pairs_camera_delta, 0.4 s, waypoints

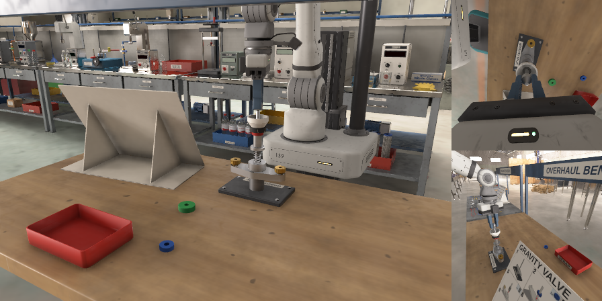R 81 -119 919, 1 95 32, -20 31 -93, 20. Base. Camera 420, -1 -95 -31

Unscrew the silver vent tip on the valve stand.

position x=+1 y=-2 z=+0 rotation rx=-0.5 ry=-42.5 rz=-14.0 grip=-5 | base forward=+0 left=+0 turn_left=+0.0
